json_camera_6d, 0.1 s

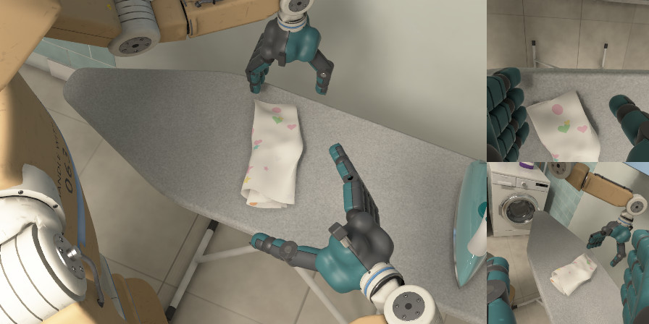R 105 73 1168, -50 -54 68, 76 -65 4, 156, tips 0 -96 181, 43 93 184, 14 93 184, -14 93 184, -43 93 184. L 109 -190 1610, 5 54 84, 94 25 -22, 116, tips 0 71 181, 43 -71 184, 14 -71 184, -14 -71 184, -43 -71 184. Camera 2240, 5 -51 -86
{"right": {"position": [0.105, 0.073, 1.168], "rotation": [-0.426, -0.534, -0.731, 0.756, -0.653, 0.036], "gripper": 0.156, "thumb": [0.000, -0.096, 0.181], "index": [0.043, 0.093, 0.184], "middle": [0.014, 0.093, 0.184], "ring": [-0.014, 0.093, 0.184], "little": [-0.043, 0.093, 0.184]}, "left": {"position": [0.109, -0.190, 1.610], "rotation": [0.330, -0.802, 0.498, 0.943, 0.252, -0.218], "gripper": 0.116, "thumb": [0.000, 0.071, 0.181], "index": [0.043, -0.071, 0.184], "middle": [0.014, -0.071, 0.184], "ring": [-0.014, -0.071, 0.184], "little": [-0.043, -0.071, 0.184]}}

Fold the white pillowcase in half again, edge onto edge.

{"right": {"position": [0.105, 0.073, 1.168], "rotation": [-0.426, -0.533, -0.731, 0.757, -0.653, 0.036], "gripper": 0.156, "thumb": [0.000, -0.096, 0.181], "index": [0.043, 0.093, 0.184], "middle": [0.014, 0.093, 0.184], "ring": [-0.014, 0.093, 0.184], "little": [-0.043, 0.093, 0.184]}, "left": {"position": [0.102, -0.184, 1.608], "rotation": [0.305, -0.810, 0.500, 0.952, 0.240, -0.191], "gripper": 0.110, "thumb": [0.000, 0.068, 0.180], "index": [0.043, -0.067, 0.183], "middle": [0.014, -0.067, 0.183], "ring": [-0.014, -0.067, 0.183], "little": [-0.043, -0.067, 0.183]}}
